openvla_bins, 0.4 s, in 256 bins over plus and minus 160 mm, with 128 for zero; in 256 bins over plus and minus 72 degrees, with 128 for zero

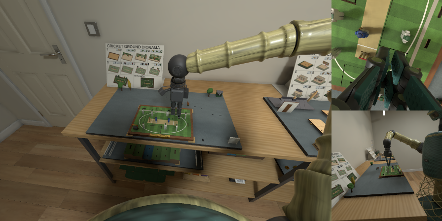R 52 3 639, 0 74 67, 13 -66 74, 6. Base. Head -7 42. Camera 511, 0 -74 -67

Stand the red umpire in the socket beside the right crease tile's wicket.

128 130 129 128 128 128 0 128 128 128 128 128
